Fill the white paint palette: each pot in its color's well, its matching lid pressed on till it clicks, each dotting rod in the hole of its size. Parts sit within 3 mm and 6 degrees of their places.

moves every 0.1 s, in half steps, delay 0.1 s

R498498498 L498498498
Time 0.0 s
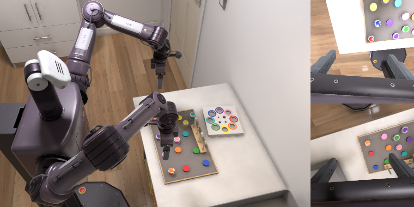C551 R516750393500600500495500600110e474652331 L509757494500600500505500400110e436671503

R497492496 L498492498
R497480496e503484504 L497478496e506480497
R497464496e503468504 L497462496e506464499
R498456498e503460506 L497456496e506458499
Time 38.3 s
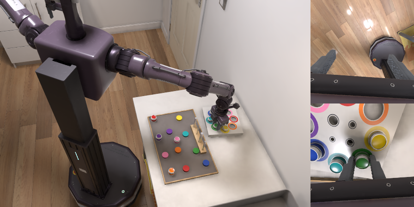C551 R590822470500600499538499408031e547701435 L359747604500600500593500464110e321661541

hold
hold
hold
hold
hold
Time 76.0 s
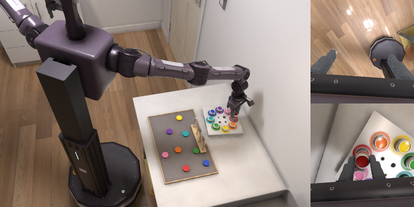C551 R618815485510599488426499433031e549716465 L359747604500600500593500464110e321661541

hold
hold
hold
hold
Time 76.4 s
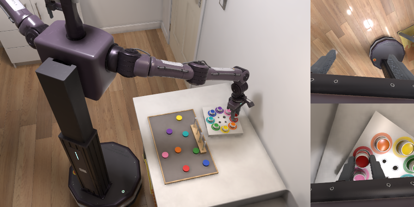C551 R618817485511599488426500433031e549717466 L359747604500600500593500464110e321661541

hold
R494498499
hold
R494496497
hold
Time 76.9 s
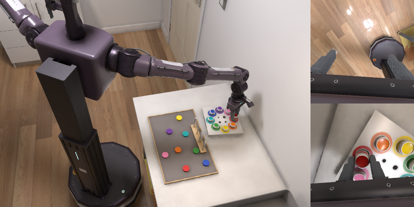C551 R618817485511599488426500433031e549717466 L359747604500600500593500464110e321661541

hold
hold
R498498498
R499500496
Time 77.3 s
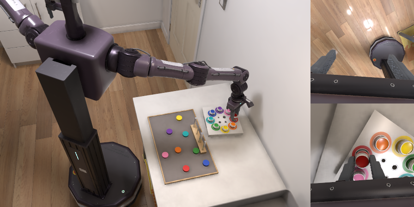C551 R618817485510599488426500433031e549716465 L359747604500600500593500464110e321661541

R499504496
R498506498
R496506499
R498506498
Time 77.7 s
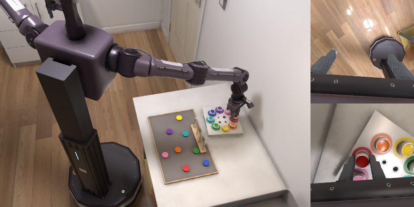C551 R618819485510599488426500433031e549718467 L359747604500600500593500464110e321661541

R498506498
R496506499
R496506499
R496506499
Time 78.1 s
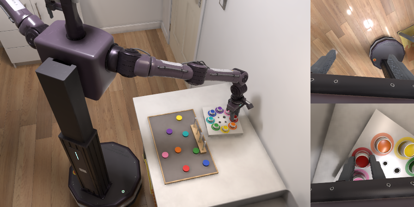C551 R618821485511599488426500433031e548719468 L359747604500600500593500464110e321661541

R496504499500500500514
R496500499500500500508
hold
hold
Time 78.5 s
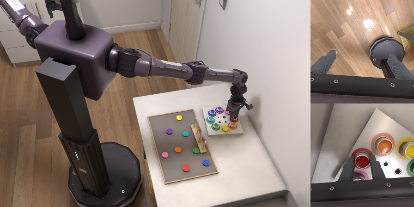C551 R618822485510599488426500433031e547720470 L359747604500600500593500464110e321661541

hold
hold
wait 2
R496482499
R494468499
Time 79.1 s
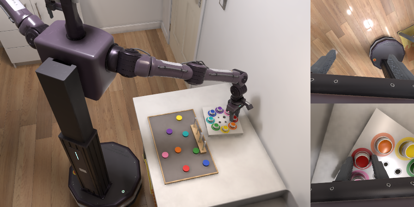C551 R618822485510599488426500433039e547720470 L359747604500600500593500464110e321661541

R479460497
R457458496502500500508
R431470496504500501500
R407490497505500503500
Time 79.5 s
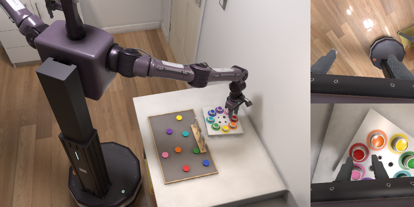C551 R614814485511599488426500433039e550712456 L359747604500600500593500464110e321661541

R395498501505498505500
R393500503505498507500
R393500503505500507500
R393500501505500505500
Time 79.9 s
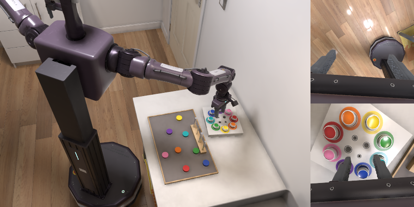C551 R593813484508599492427500432047e548704440 L359747604500600500593500464110e321661541

R395500499505500505500
R395498499505500505500
R393498499505500505500
R391500501507500505500
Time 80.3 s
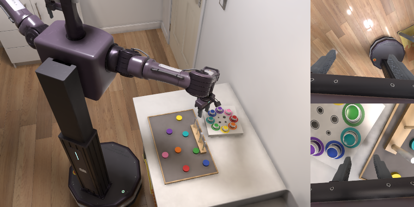C551 R570813485505600495426500432047e546698432 L359747604500600500593500464110e321661541

R395508503505500505500
R405514501505500505500e499506494
R425522500
R445528500503500504500
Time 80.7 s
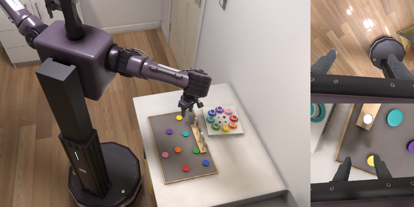C551 R547815485501600499426500432047e544696429 L359747604500600500593500464110e321661541

R467528498
R490524497
R497514496
hold
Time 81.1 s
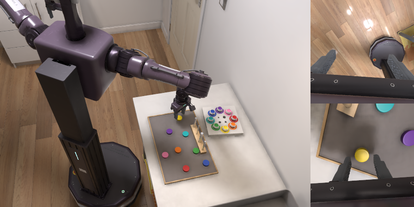C551 R540821485500600500426500433047e545699431 L359747604500600500593500464110e321661541

hold
hold
hold
R502500500
hold
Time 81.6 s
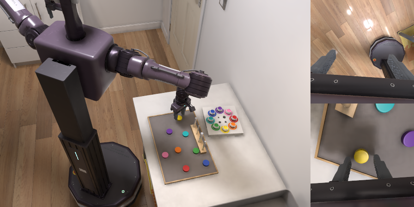C551 R540821485500600500426500432047e546699432 L359747604500600500593500464110e321661541

hold
hold
R500514498
R500528500500500500477
R500526498
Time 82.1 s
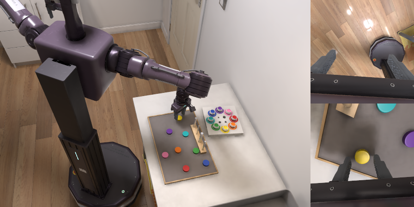C551 R540822486500600500426500432047e546700432 L359747604500600500593500464110e321661541

R500516498
hold
hold
hold
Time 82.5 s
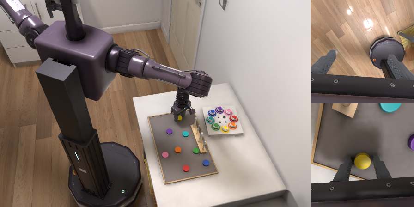C551 R540827486500600500426499432037e547702434 L359747604500600500593500464110e321661541

hold
hold
hold
R500486502
R506470503
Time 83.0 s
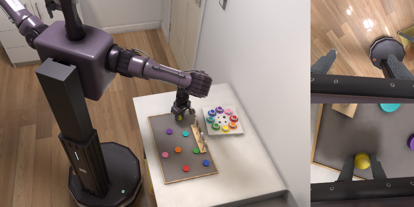C551 R540827485500600500426500432033e547702434 L359747604500600500593500464110e321661541

R525460509500498500500
R549458517500496498500
R571464518500490500500
R590472512500486500500
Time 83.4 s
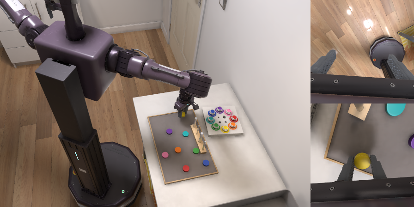C551 R546819488500600500427500431033e546699432 L359747604500600500593500464110e321661541

R598480496500486500500
R596486479500484500500
R591490459500484498500
R589492445500484498500
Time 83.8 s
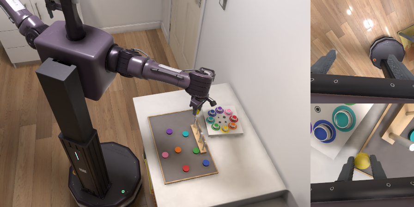C551 R567814488499600500436499423033e546699432 L359747604500600500593500464110e321661541

R584496440500484498500
R581498440500484500500
R579498445500486500500
R578498451502486498500
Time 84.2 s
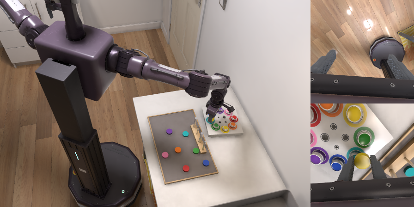C551 R586814475500600500446499416033e546698432 L359747604500600500593500464110e321661541

R567500460500488498500
R553502472500492500500
R532508485
R513512492500498498500
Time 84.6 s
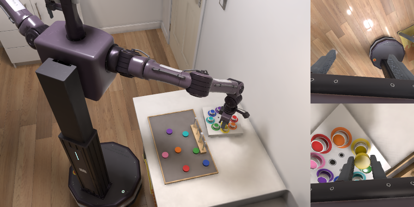C551 R601814467500600500453500412033e547702435 L359747604500600500593500464110e321661541

R501508496
hold
hold
hold
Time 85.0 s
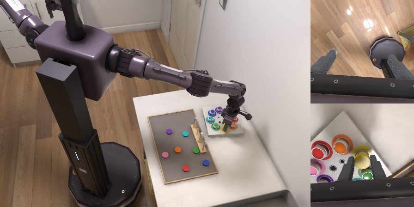C551 R603816466500600500454500411033e547704437 L359747604500600500593500464110e321661541

R498498500
R500500500
R500504502
R498506500
R496506501
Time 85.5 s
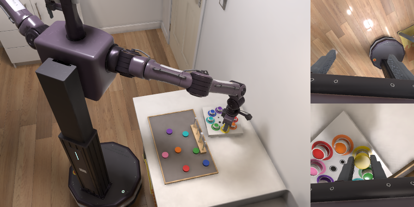C551 R603817466500600500454500411033e548704438 L359747604500600500593500464110e321661541

R496506501
R498506498
R498506498
R498506498
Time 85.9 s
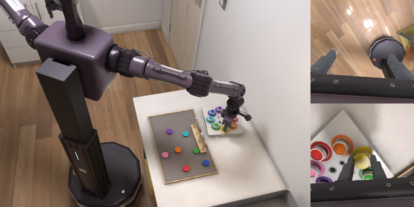C551 R603818466500600500454500411033e548705438 L359747604500600500593500464110e321661541

R498506498
R500508498
hold
R498506500500500500514
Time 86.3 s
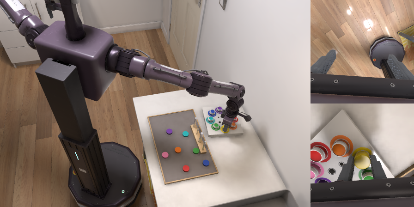C551 R603819466500600500454500411033e548706439 L359747604500600500593500464110e321661541

R498502500500500500508
R498500500
R498498498
hold
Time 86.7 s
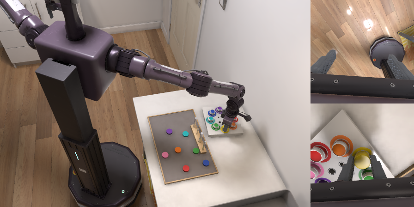C551 R603819466500600500454500411033e548706439 L359747604500600500593500464110e321661541

hold
hold
hold
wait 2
R498484500
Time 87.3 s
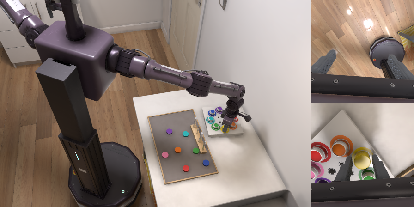C551 R603819466500600500454500411041e548706439 L359747604500600500593500464110e321661541

R496466499
R488446498
R477432495500498500506
R456424492500492500500
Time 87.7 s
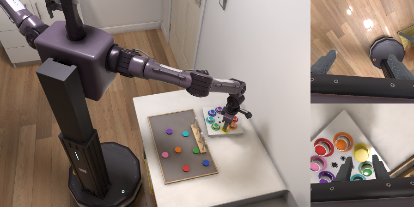C551 R602811466500600500454500411041e547702435 L359747604500600500593500464110e321661541

R434428487500488500500
R413444488500486500500
R401464488500482502500
R399482486500480502500e463464455
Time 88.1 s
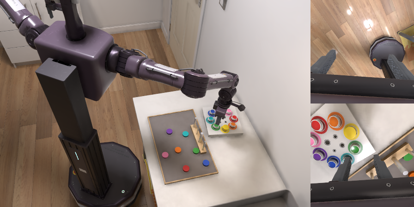C551 R586797464501600500463500407047e540689423 L359747604500600500593500464110e321661541

R401494484500480502500
R399500484500480502500
R397504482500480500500
R401520486500482500500
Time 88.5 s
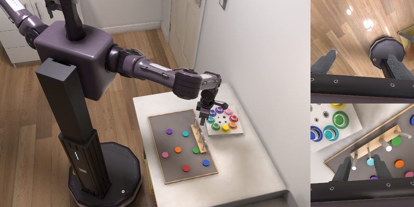C551 R564796460500600500478500403047e532680414 L359747604500600500593500464110e321661541

R412540490500486502500
R443564494502492502500e516522510
R473580498502496500500
R492578497500498500500
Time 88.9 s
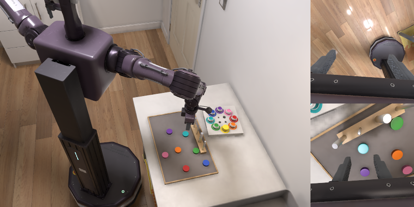C551 R548807459500600500486500401047e530679412 L358747604500600500593500464110e321661541

R497564496
R499544496
R498526498
R496512499
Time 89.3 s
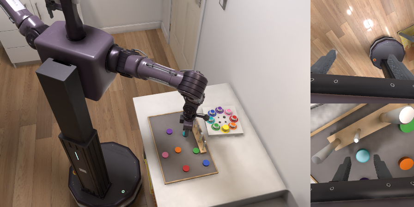C551 R548820458500600500487500401047e537687419 L359747604500600500593500464110e321661541

hold
hold
hold
R500514498
R499530496500500500477
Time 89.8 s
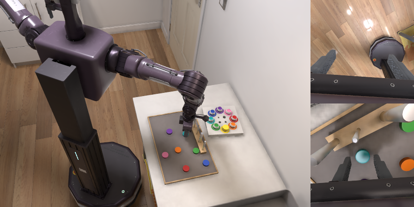C551 R548821459500600500487500401047e538688420 L359747604500600500593500464110e321661541

R498528498
R500516498
hold
R498500498
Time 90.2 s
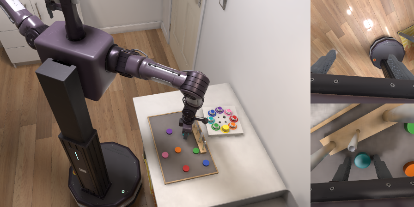C551 R548827458500600500487500401047e541691423 L359747604500600500593500464110e321661541

hold
hold
hold
hold
R499486506
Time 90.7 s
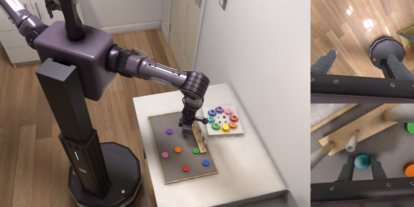C551 R548827458500600500487500401033e541691423 L359747604500600500593500464110e321661541

R499474518
R502470546500502500500
R508472574500506500500
R521474590500508500500
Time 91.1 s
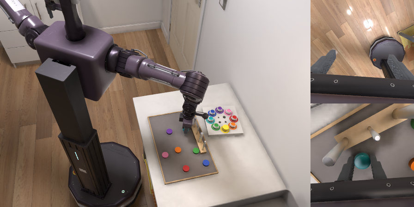C551 R548822466500600500486500401033e540690422 L359747604500600500593500464110e321661541

R539476593500510500500
R563480578500512500500
R584484553500514500500
R598486521500512500500
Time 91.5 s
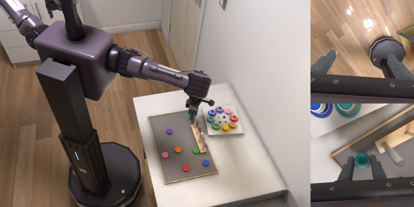C551 R560817484500600500478500403033e544697429 L359747604500600500593500464110e321661541

R600486494500510500500
R588490480502508498500
R570496478
R542504484500502500500
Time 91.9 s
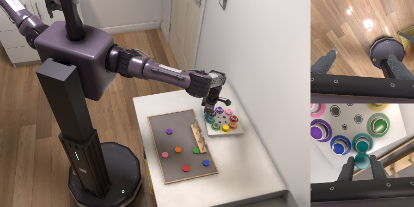C551 R580815483500600500471500404033e546700433 L359747604500600500593500464110e321661541

R521510491
R507508495
R500502498500500498500
hold
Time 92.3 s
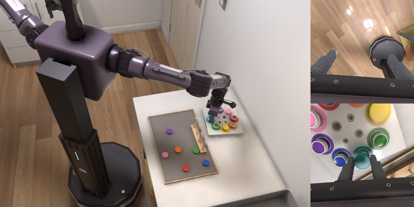C551 R585817482500600500470500405033e547702435 L359747604500600500593500464110e321661541

hold
hold
R497496496
hold
R496500499
